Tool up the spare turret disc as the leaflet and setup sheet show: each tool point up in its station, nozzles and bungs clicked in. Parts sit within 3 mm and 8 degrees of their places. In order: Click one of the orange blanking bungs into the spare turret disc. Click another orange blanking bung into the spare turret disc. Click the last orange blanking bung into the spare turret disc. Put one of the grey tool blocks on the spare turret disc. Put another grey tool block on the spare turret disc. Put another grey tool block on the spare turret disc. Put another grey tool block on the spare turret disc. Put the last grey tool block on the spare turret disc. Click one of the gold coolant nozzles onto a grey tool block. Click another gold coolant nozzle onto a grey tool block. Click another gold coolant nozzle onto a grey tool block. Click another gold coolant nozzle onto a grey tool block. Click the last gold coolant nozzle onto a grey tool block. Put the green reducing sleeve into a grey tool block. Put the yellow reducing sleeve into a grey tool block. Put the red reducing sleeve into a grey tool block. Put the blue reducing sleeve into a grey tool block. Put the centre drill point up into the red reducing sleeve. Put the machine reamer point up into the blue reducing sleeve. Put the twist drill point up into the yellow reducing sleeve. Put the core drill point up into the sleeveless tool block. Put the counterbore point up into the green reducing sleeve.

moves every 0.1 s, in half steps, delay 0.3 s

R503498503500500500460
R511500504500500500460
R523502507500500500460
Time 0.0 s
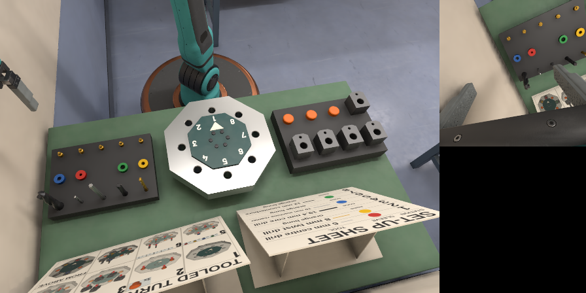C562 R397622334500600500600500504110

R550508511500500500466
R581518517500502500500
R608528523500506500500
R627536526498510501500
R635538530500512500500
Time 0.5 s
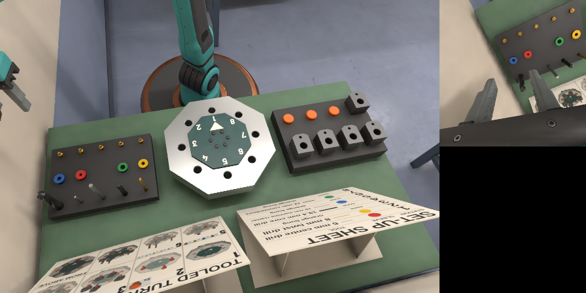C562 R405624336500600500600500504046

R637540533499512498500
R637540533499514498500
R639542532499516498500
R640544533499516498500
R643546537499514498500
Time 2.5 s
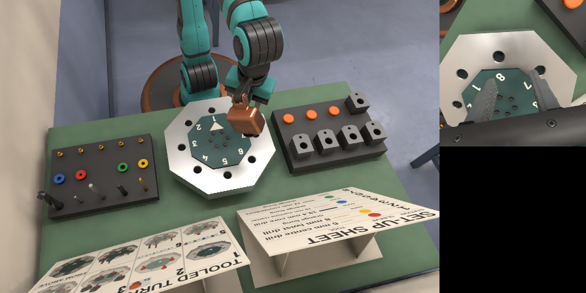C562 R530664365499600500592501460046

R607544521500506497500
R575540514
R545534508
R521522504
R506510501
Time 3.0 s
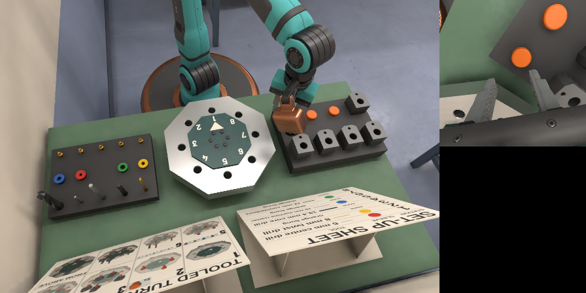C562 R556674370499600500589501454046

hold
hold
hold
hold
hold
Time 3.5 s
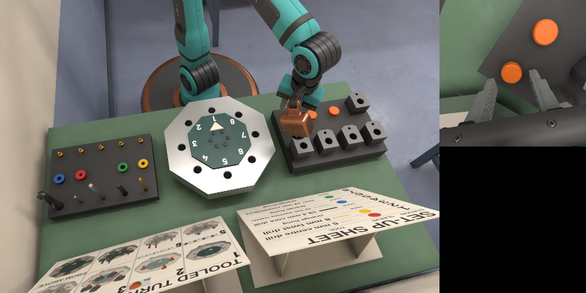C562 R559677371500600500589500454046

hold
R498496504
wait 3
R500500500
R500512500
R500526503
R501532504
R501526504
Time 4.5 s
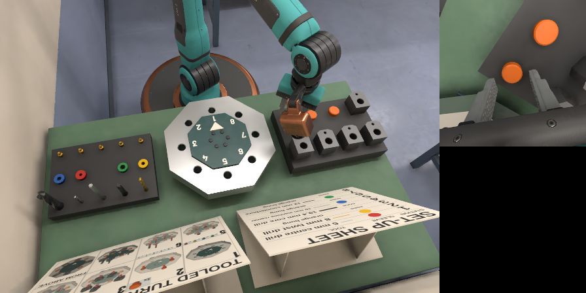C562 R559677371500600500589500454046

R500516503
hold
hold
hold
R498498501500500500460
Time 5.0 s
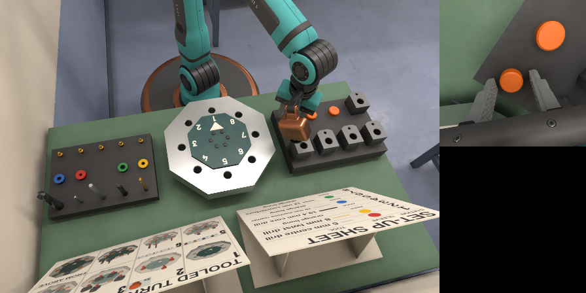C562 R559683371500600500589500454046

R498498501500500500460
R498498501500500500464
hold
R498492501
R500482503
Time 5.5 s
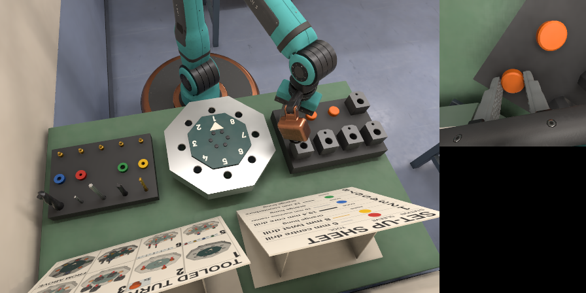C562 R559683371500600500589500454030

R500462503
R498442504
R481430505
R451430503
R419442501
R396458499
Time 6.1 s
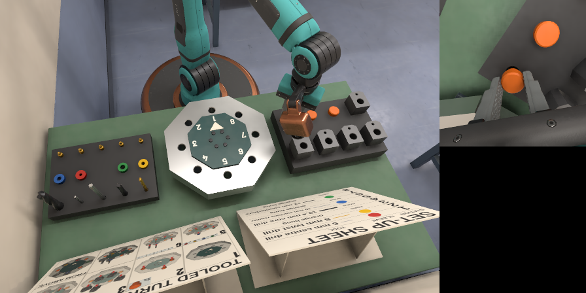C562 R558674371500600500589500454030

R385474498
R381486496
R388494495
R404502495
R429508498
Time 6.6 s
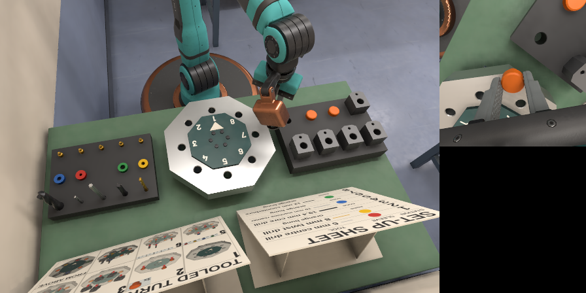C562 R536665371501600500589499454030

R456514502
R477516503
hold
R497502503
hold
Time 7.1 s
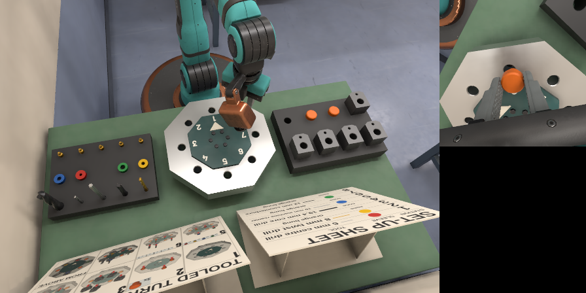C562 R521667370500600500589500454030

hold
hold
R500500503
R498502504
hold
R499502506
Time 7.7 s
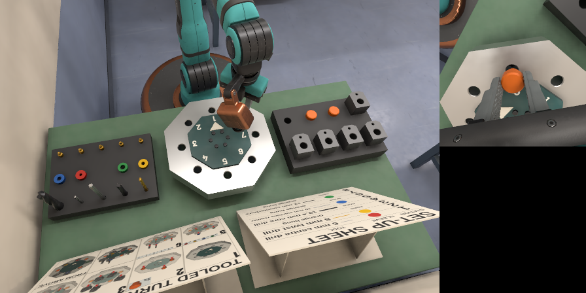C562 R521668370500600500589500454030

hold
hold
hold
R498500501
R498502501
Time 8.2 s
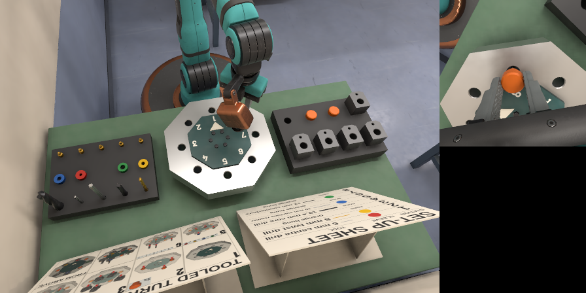C562 R521668371500600500589500454030

R498504501
R498506501
R498508501
R501510502
R501514502
R501520502
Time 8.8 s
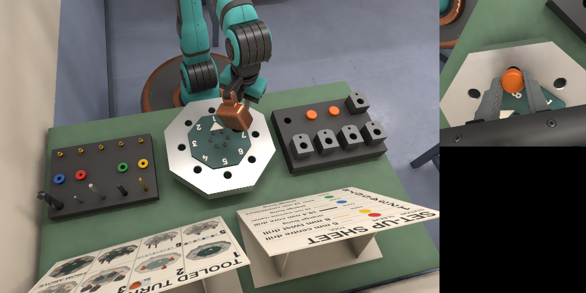C562 R520670371500600500589500454030

R500528503
R498534504
R498526504
R500522503
hold
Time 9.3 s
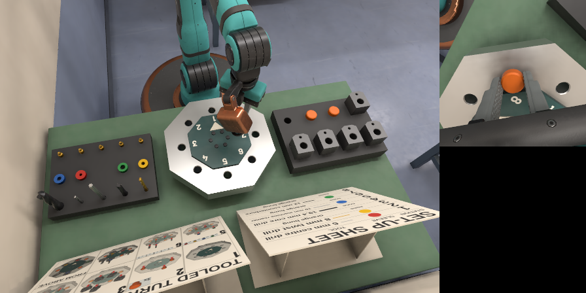C562 R521674370500600500589500454030

hold
R500510503
R500504503
R500502503
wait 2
R498500504500500500509
R498496504
R497494503
R497492503500500500509
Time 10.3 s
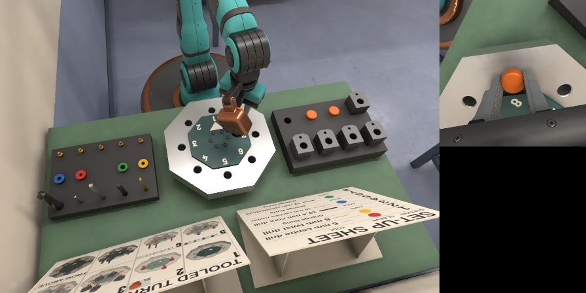C562 R521675370500600500589500454031

hold
R498494501500500500509
R498494501
hold
hold
R498496501500500500514
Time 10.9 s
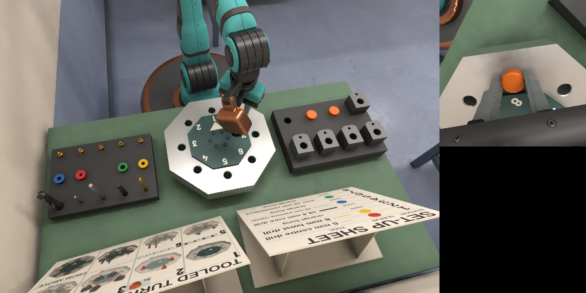C562 R520674370500600500589500454032

hold
R500498503
hold
R500490503
R500478503
R521468504
R559466506500496500500
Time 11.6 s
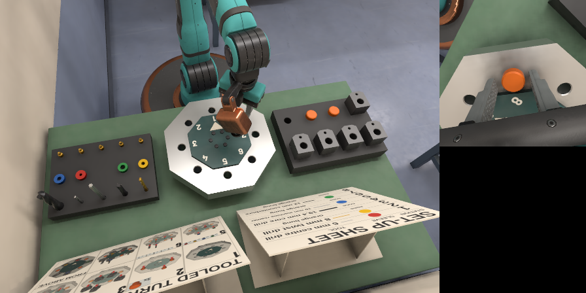C562 R520674370500600500589500454046

R597474509500492500500
R617492511500488500500
R628506512500488500500
R632514511500486500500
R635516512502486499500
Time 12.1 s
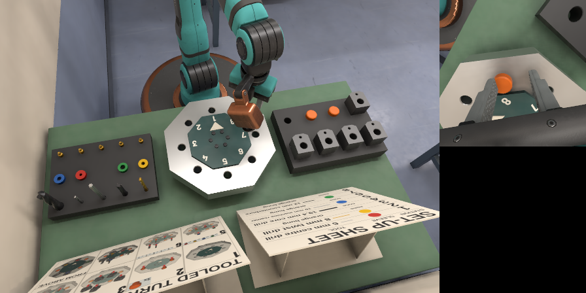C562 R532668372500600500590500456046

R632516511500486497500
R622520512500488497500
R611526510500490497500
R586528508
R554528503
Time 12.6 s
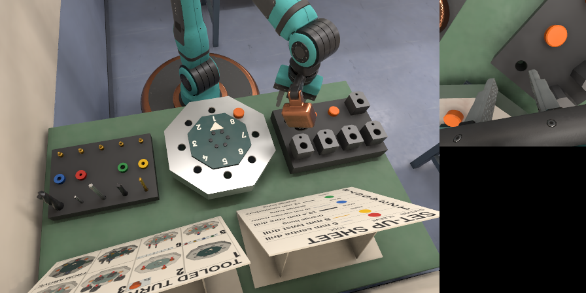C562 R562671374499600500594501466046

R526518500
hold
R501502502
R500500503500500500500
hold
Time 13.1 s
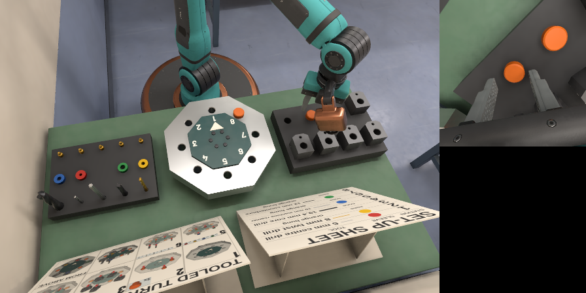C562 R577677375500600500595500470046

R498498501
R497504503
R498516504
R498524504
R500522503
